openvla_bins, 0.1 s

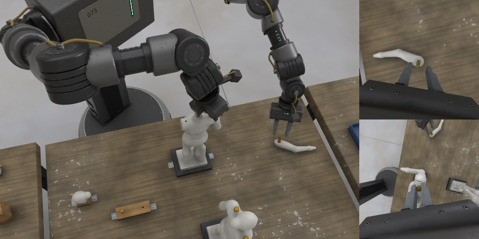R 86 -23 871, 18 33 93, 64 68 -36, 11. L 395 50 1206, 0 81 59, -97 -13 19, 34. Base. Camera 1149, 2 -46 -89

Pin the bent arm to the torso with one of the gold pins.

128 129 129 128 128 128 0 128 128 128 128 128 128 79 128 128 128
